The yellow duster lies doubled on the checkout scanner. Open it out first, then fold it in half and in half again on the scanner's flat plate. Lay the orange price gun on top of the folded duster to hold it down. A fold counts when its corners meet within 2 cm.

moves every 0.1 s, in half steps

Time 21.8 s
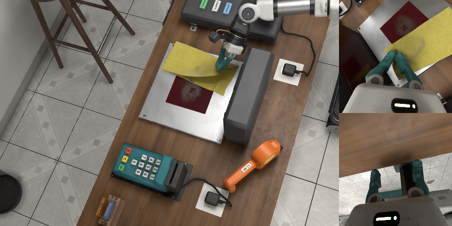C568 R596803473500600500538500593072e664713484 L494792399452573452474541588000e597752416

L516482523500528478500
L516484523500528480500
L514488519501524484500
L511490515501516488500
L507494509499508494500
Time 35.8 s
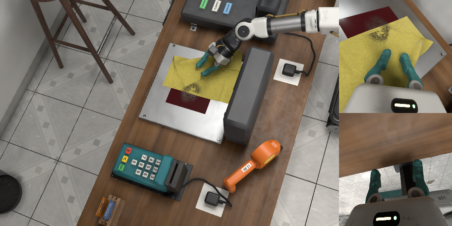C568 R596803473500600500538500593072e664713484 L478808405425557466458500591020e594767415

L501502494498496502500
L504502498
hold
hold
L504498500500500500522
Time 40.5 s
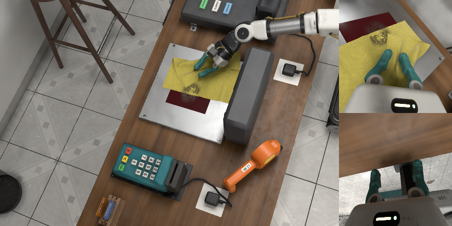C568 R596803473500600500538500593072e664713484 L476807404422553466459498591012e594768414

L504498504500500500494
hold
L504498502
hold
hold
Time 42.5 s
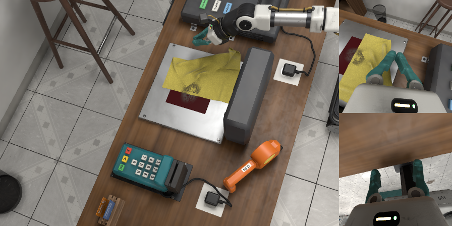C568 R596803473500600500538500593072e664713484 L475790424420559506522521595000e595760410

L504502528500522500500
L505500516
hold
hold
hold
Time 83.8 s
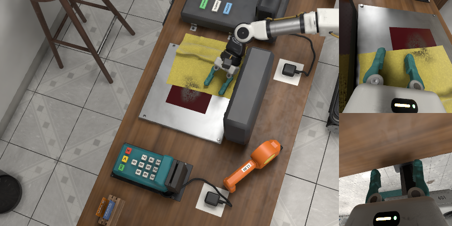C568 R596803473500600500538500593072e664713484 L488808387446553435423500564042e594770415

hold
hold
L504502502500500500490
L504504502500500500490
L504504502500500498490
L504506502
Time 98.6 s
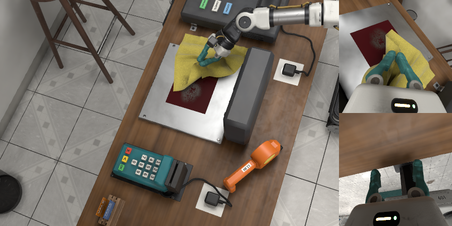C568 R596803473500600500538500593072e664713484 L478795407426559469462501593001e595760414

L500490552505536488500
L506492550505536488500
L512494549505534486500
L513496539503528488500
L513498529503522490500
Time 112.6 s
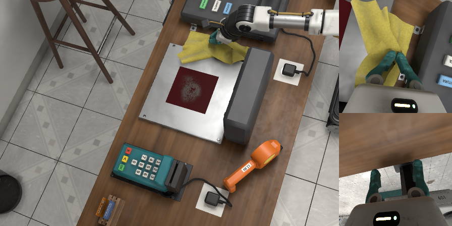C568 R596803473500600500538500593072e664713484 L489805432446582519528497596001e595761410

L491478491497494508500
L483464483497488514500
L476456478500480520500
L472456476502476522500
L472460474502474524500
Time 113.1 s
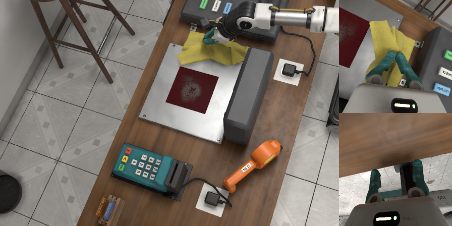C568 R596803473500600500538500593072e664713484 L483797427434575511516500599001e595759410

L472464472502474526500
L471466468500474526500
L471472468500476528500
L471474468499476530500
L475478470497480530500
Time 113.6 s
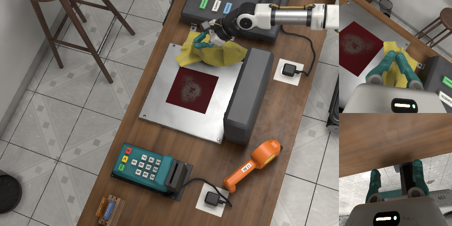C568 R596803473500600500538500593072e664713484 L475790420418558495495500600001e596758411

L478478474497482530500
L482482477496486526500
L489486487498490520500
L495492492
L502496500498498504500
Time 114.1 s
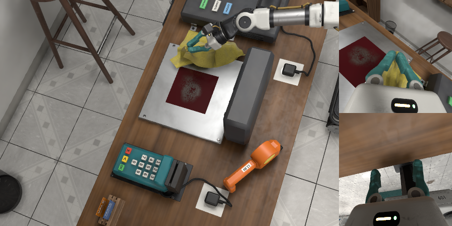C568 R596803473500600500538500593072e664713484 L470786415410541486484500599001e595760413

hold
hold
hold
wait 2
L506498499
hold
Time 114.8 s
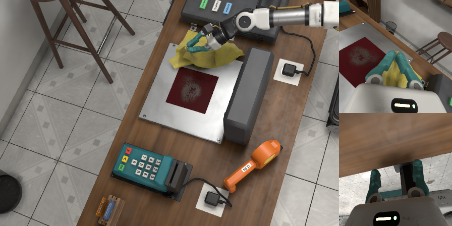C568 R596803473500600500538500593072e664713484 L470787415410541485484501599001e595760414

hold
hold
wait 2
L509500507502502496500
L515502515501506488500
L522504522502512480500
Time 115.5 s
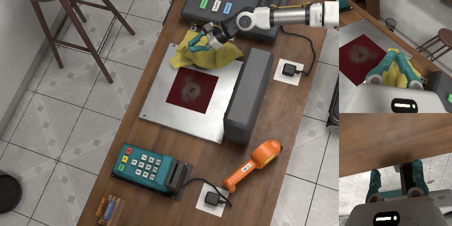C568 R596803473500600500538500593072e664713484 L472787416412546488487501599001e596759413

L527506530504518474500
L533510531502522472500
L535512533502522472500
L539514531502522472500
L541520529499522470500
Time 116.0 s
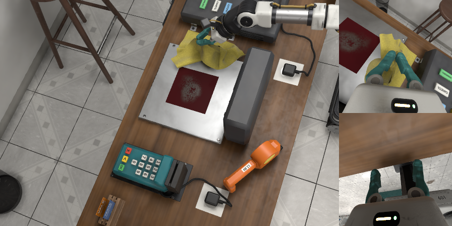C568 R596803473500600500538500593072e664713484 L479791424425566503505500600001e596756410

L544524524497522470500
L546526522497522470500
L548526518498520472500
L549530514495520470500
L549534510493518470500
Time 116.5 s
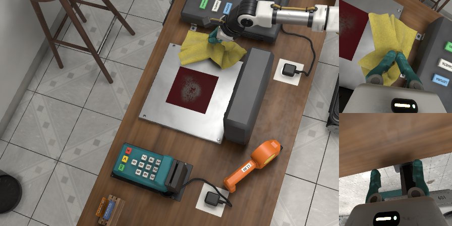C568 R596803473500600500538500593072e664713484 L490798428445583513523500597001e596756408

L549536508493518470500
L543530504494514476500
L532522503494512482500
L520510500
hold
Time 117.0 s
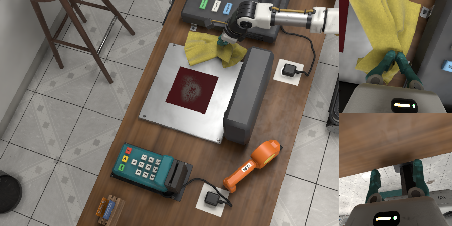C568 R596803473500600500538500593072e664713484 L496805429459590514532500595001e596759409

L506498499
hold
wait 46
L504506504500504500500
L506516505502508500500
L506520505502508500500
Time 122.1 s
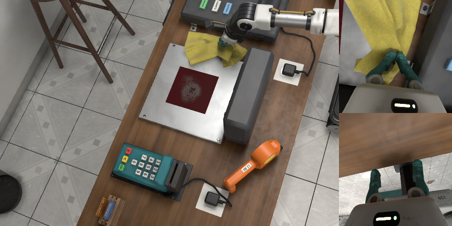C568 R596803473500600500538500593072e664713484 L497807430460590515535500594001e595759408

L506520505500508500500
L506514503
L506510501
L506508499
L506508499500500498500
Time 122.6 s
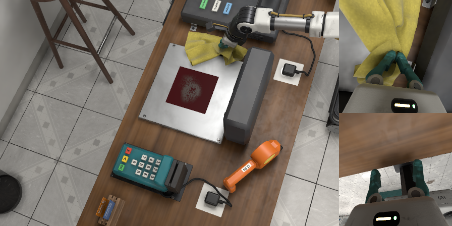C568 R596803473500600500538500593072e664713484 L497811430461590516538500593001e595760407

L510506499500500496500
L516504497497500492500
L521500492495500490500
L523500492495500488500
L525500490495500486500
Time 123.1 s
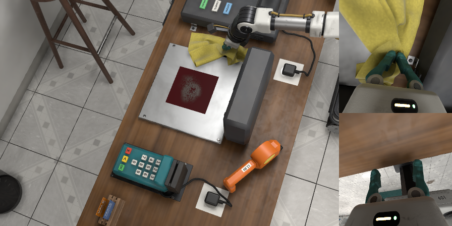C568 R596803473500600500538500593072e664713484 L501811428467594514538500593001e595759406

L525500492495500486500
L521500492493500489500
L520500494495500490500
L514500497
hold
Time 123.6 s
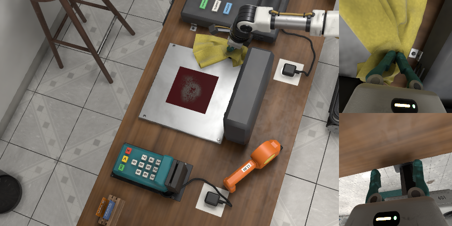C568 R596803473500600500538500593072e664713484 L505812427475596510538500593001e595759407

hold
hold
L504500502498500500523
L504498500
L504498500500500500500
hold
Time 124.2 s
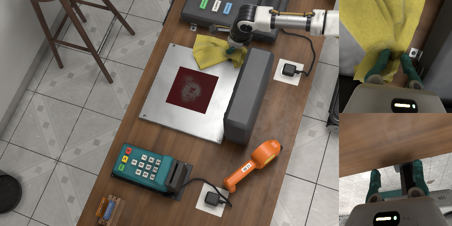C568 R596803473500600500538500593072e664713484 L505811427475596510538500593024e596759407

hold
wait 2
L502498500
L502496500
hold
L504490502500500502500
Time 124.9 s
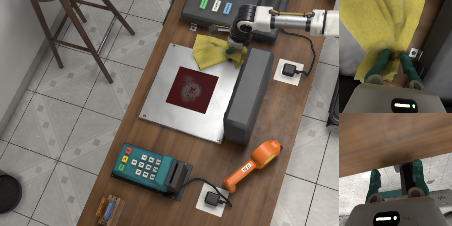C568 R596803473500600500538500593072e664713484 L505811427475596510538500593024e595759407

L504480502
L502470500500500504500
L500460502
L498460500503498506500
L494464501503492508500
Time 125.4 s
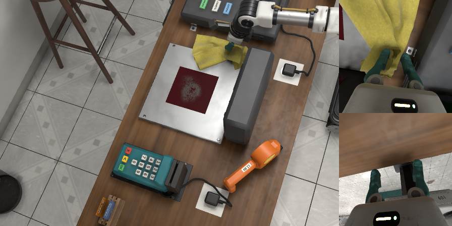C568 R596803473500600500538500593072e664713484 L504803426471595511536500593024e596756407

L488472495501484512500
L480480496501476516500
L473488494504470518500
L469490493504466518500
L469492491504466520500
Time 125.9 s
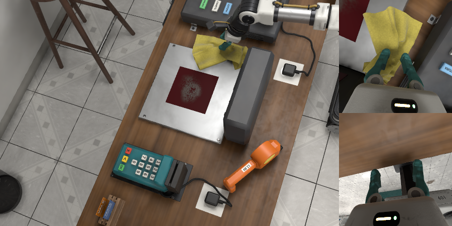C568 R596803473500600500538500593072e664713484 L497800425457590504513501599024e597754407

L469490491502466520500
L469492491502468522500
L467498491500470526500e498502520
L463506487497476530500
L461508485495480533500
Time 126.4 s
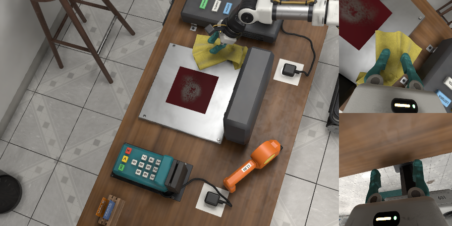C568 R596803473500600500538500593072e664713484 L487800422439579492488501599024e597755411

L461514487493482535500
L459514485493482537500
L463512489493486535500
L471508492494490527500
L484502495496492518500
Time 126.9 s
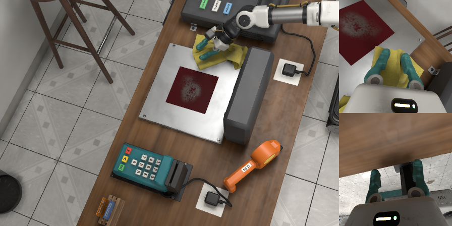C568 R596803473500600500538500593072e664713484 L478803419423561480475501597024e595761415

hold
L502498500
hold
hold
L506502497
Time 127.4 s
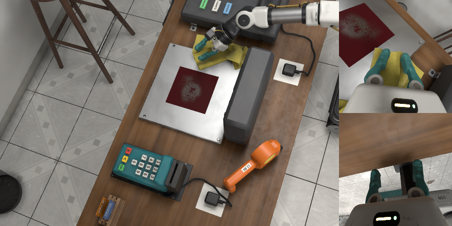C568 R596803473500600500538500593072e664713484 L477804419422558478474501597024e595763417

L508506495
L506508496
L504508498
L504510500
L504508502
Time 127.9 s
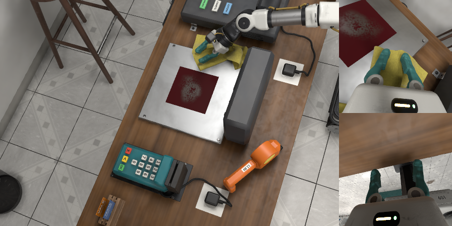C568 R596803473500600500538500593072e664713484 L477807418422558478474501597024e595763416

L504508502
L504506502
L504504502
L504502502
L504504502
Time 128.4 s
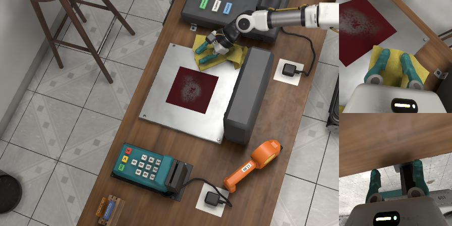C568 R596803473500600500538500593072e664713484 L477808418422558478474501597024e595764416

hold
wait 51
L504504504500500500490
L504504506500500500490
L503504506500500498490
L503504506
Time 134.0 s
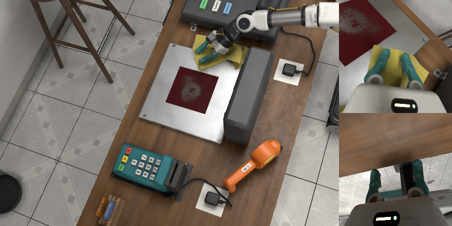C568 R596803473500600500538500593072e664714484 L477808418421558478474500596024e595765417

hold
L504504502500502500493
hold
hold
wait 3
L504498502
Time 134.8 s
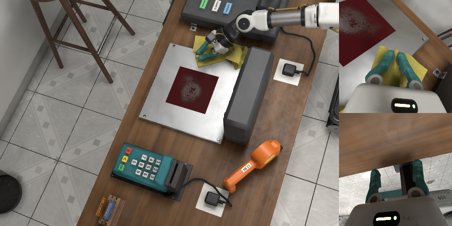C568 R596803473500600500538500593072e664713484 L477808419421558479475500597006e595765417

L504494502
hold
hold
hold
hold
hold
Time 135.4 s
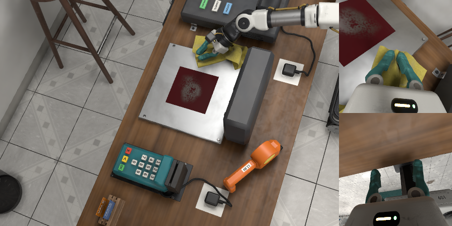C568 R596803473500600500538500593072e664713484 L477808419422558479474500597006e595764417

hold
L504498500500500500495
L502498500
L502498500
L502498500
L502500500
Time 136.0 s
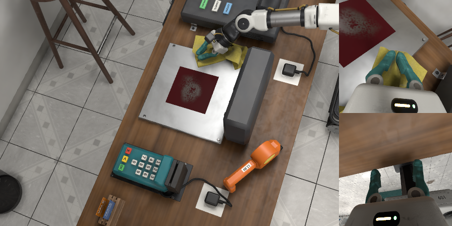C568 R596803473500600500538500593072e664713484 L477808419422559479474500597001e595766417

hold
hold
L504498502
hold
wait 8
L504492500498498502500
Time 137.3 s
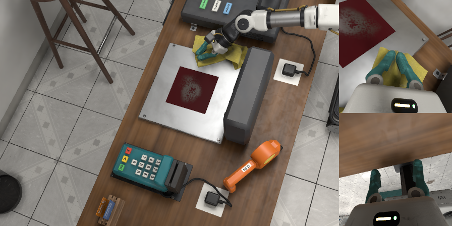C568 R596803473500600500538500593072e664713484 L477808419422558479474500597002e595767417

L502484500498498504500
L500478498499498506500
L500476498499498508500
L500476496
L500476496498500504500
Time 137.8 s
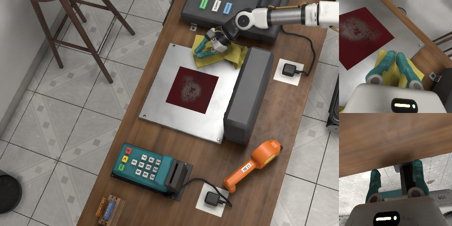C568 R596803473500600500538500593072e664713484 L476803418419554477473500596002e595765417

L502484496
hold
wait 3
L504496502
hold
hold
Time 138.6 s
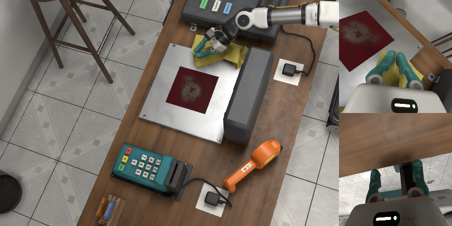C568 R596803473500600500538500593072e664713484 L475802418419554477473500596002e595764417

hold
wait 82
L502488500498502504500
L498476498499504506500
L494462495499506508500
L491452491497506512500
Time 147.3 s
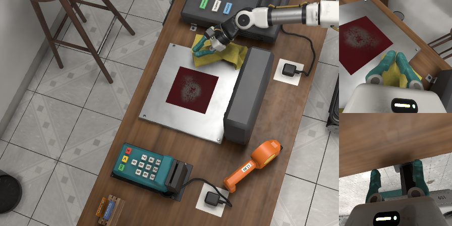C568 R596803473500600500538500593072e664713484 L474798417417551478475500597002e595763416

L489448489495506514500
L489446489496506518500
L487446489496504520500
L487446487496502522500
L489446483496502520500
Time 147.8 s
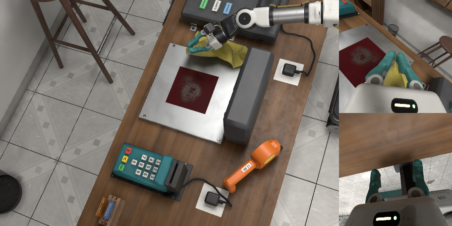C568 R596803473500600500538500593072e664713484 L470785414409537480479500598002e595760415

L492448483496502520500
L497458484495500516500
L499468490497500512500
L502480496
hold
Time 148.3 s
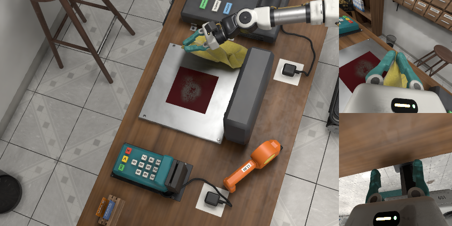C568 R596803473500600500538500593072e664713484 L468776410405525480480500598002e596758415

L504498500500498502500
hold
hold
hold
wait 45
L507498491500496498500
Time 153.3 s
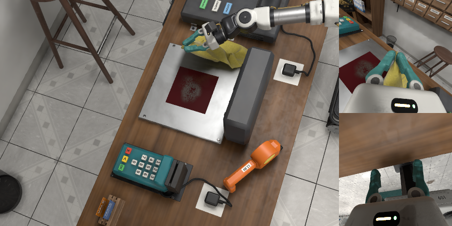C568 R596803473500600500538500593072e664713484 L468777410405524479479500598002e596759415

L510502481500490498500
L510508473500486498500
L510514475500486498500
L507524489
L503528506500502498500
